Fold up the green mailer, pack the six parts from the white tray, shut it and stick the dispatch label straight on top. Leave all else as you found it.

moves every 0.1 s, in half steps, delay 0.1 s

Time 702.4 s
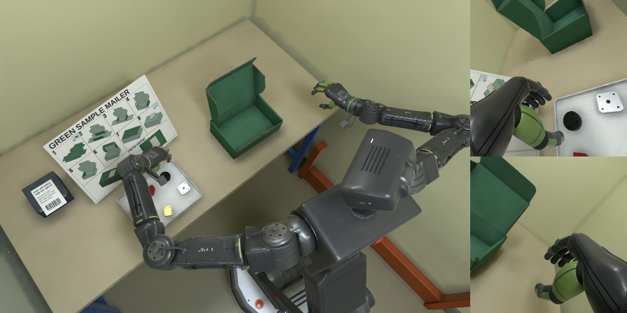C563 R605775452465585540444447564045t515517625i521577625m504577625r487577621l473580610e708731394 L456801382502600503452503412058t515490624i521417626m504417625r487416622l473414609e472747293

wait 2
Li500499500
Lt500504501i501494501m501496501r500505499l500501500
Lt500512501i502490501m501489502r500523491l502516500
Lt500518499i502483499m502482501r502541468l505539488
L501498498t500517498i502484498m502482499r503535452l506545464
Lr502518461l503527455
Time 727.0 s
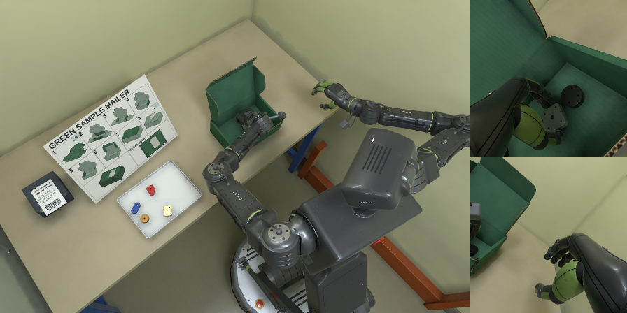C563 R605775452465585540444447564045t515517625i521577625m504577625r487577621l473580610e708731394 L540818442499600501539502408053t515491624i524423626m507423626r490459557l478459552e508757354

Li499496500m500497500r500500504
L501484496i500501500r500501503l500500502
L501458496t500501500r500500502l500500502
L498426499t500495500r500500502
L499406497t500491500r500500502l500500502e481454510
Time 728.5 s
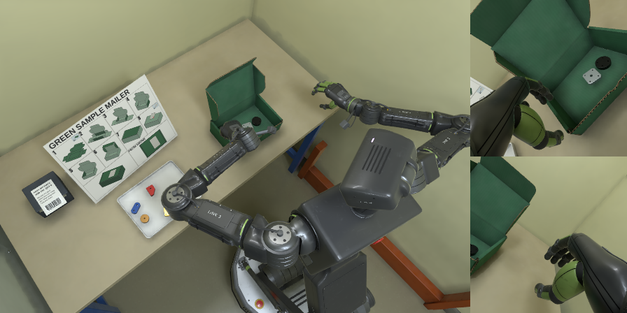C563 R605775452465585540444447564045t515517625i521577625m504577625r487577621l473580610e708731394 L521791407499600502537502407056t515489624i524418625m507417625r490460566l479461560e480746329

L422498450500530500500e460476398
L432498460500534500500e471472411
L438500465498536499500
L440498467501536498500
L439498469501536498500
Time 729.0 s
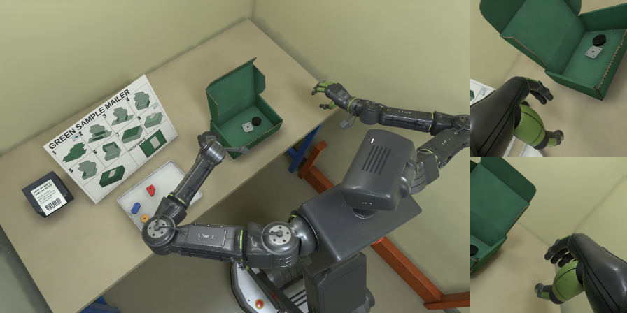C563 R605775452465585540444447564045t515517625i521577625m504577625r487577621l473580610e708731394 L502791395500600501507501400056t515489624i524418625m507417625r490460566l479461560e470739303

L441498470500536500500
L441498468500536500500
L441498468500536500500
L441498468502536501500
L443498469500536500500
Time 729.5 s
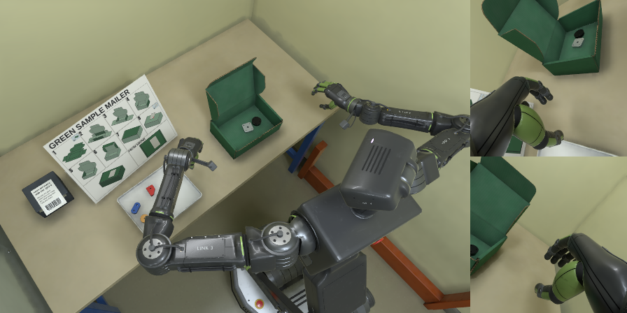C563 R605775452465585540444447564045t515517625i521577625m504577625r487577621l473580610e708731394 L486791387501600502474502404056t515489624i524418625m507417625r490460566l479461560e469734290

L443498469500538500500
L443498469501538498500
L443500469500536500500
L443498469502536501500
L441500468502538501500
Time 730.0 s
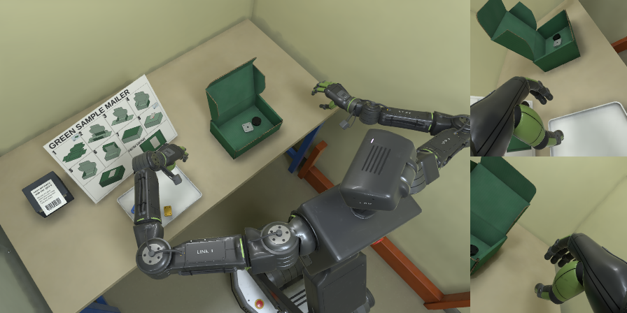C563 R605775452465585540444447564045t515517625i521577625m504577625r487577621l473580610e708731394 L469791378502600502443503418056t515489624i524418625m507417625r490460566l479461560e469734287

L436504466500538500500e500504530
L432514465500532500500e498502533
L428530463500522500500
L435538463499514502500
L449534471
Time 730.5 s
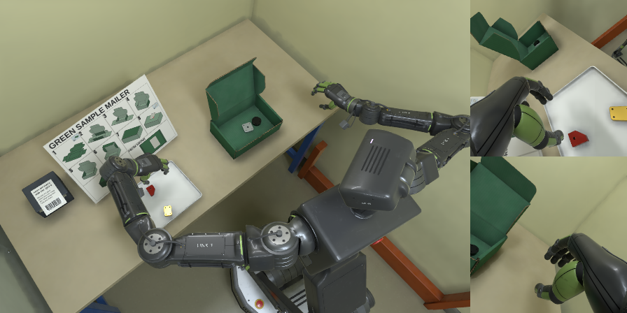C563 R605775452465585540444447564045t515517625i521577625m504577625r487577621l473580610e708732394 L451796369503600502422504437056t515489624i524418625m507417625r490460566l479461560e469736294

L468524482
L488510491
hold
hold
L502516501t500499500m500501500
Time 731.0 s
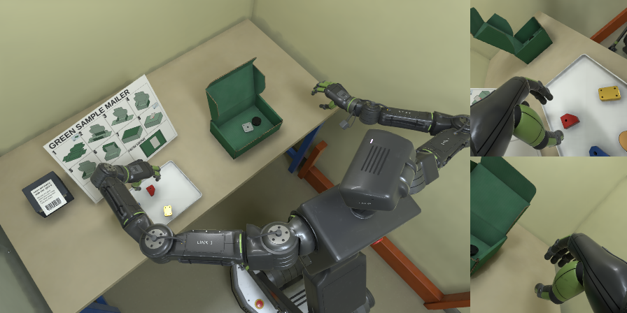C563 R605775452465585540444447564045t515517625i521577625m504577625r487577621l473580610e708731394 L445801365503600502421503438056t515489624i524418625m507417625r490460566l479461560e470739297

L502536501t500494500i500503500m500503500r500500499l500500499
L502546501t500499500i500501500m500501500r500499500l499500500
L502546501t500494500i500503500m500503500r500500499l500500499
L503542499t500501500i500501500m500501500r500500501l500500501
L503536499i499500500
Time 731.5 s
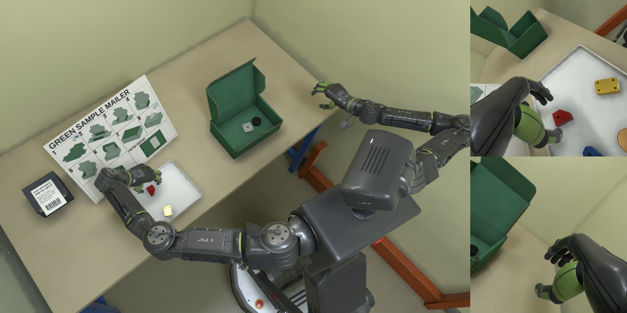C563 R605775452465585540444447564045t515517625i521577625m504577625r487577621l473580610e708731394 L445812366503600502421503438049t515484624i524420625m507420625r490460566l478461559e471743300

L503528499i500499500
L503522499
L500512500
hold
hold
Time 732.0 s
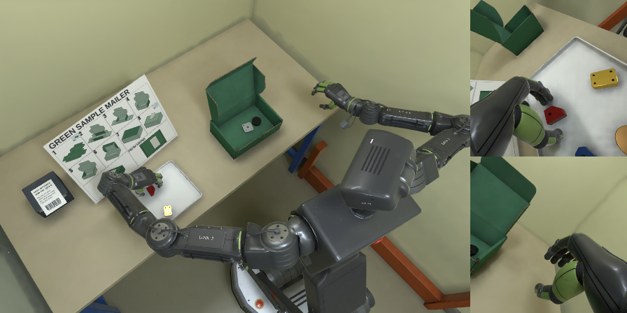C563 R605775452465585540444447564045t515517625i521577625m504577625r487577621l473580610e708731394 L445818366503600502421503438051t515486624i524420625m507420625r490460567l478461560e472747303

hold
Lt500495500i500505500m500505500
hold
Lt500495500i500505500m500505500
Lt500496500i500505500m500505500
Lt500496500i500505500m500505500
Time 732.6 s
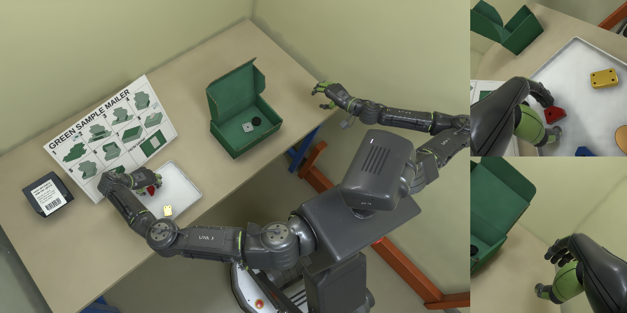C563 R605775452465585540444447564045t515517625i521577625m504577625r487577621l473580610e708731394 L445818366502600502421503438041t515482624i524425625m507426625r490460567l478461560e472747303

Lt500496500i500505500m500505500
Lt500496500i500505500m500505500
Lt500496500i500505500m500505500
Lt500495500i500505500m500506500
Lt500495500i500505500m500506500
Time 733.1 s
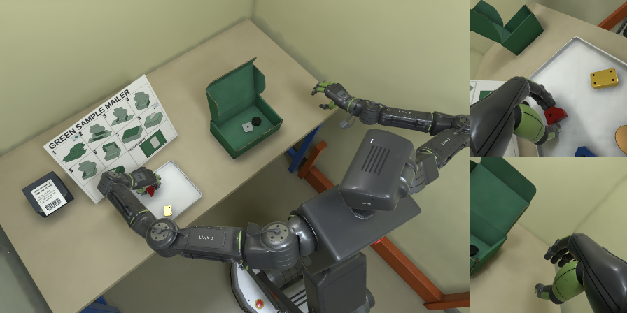C563 R605775452465585540444447564045t515517625i521577625m504577625r487577621l473580610e708731394 L445818366502600502421503438027t515476625i524433625m507434626r490460567l478461560e472747303

Lt499500500i500505500m500501500
Lt500493498i499502499m500503498r500500499l500500499
Lt501486496i499504498m499506497r500500497l501500497
Lt502483496i499505498m499507497
Li499507498r500500497l501499497
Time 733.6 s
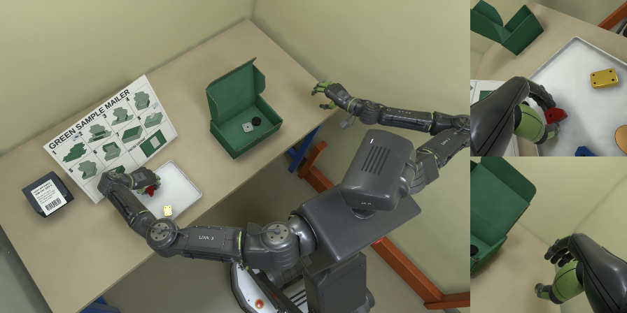C563 R605775452465585540444447564045t515517625i521577625m504577625r487577621l473580610e708731394 L445818366502600502421503438024t515474624i524435625m506436625r490460565l479461558e472747303

Lr500500497l501500497
Lt500489498i499506499r500500497l500500498
Lt500489497r500500497l500500498
Lm500506498r500500497l500500498
Lt500488497l500499498
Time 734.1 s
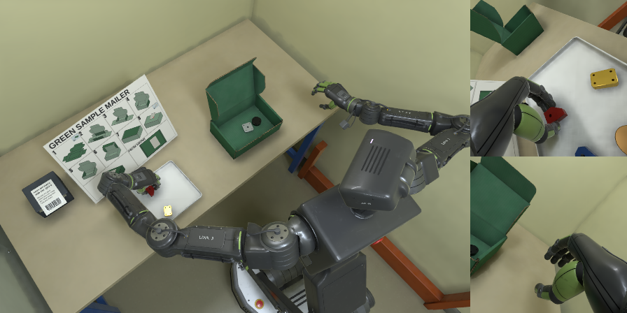C563 R605775452465585540444447564045t515517625i521577625m504577625r487577621l473580610e708731394 L445818366503600502421503438023t516474624i524435626m506436625r490460560l479460554e472747303

Lr500499497l500499498
hold
L501490498
L501478498i499506498r499499499l500499499
L501462498
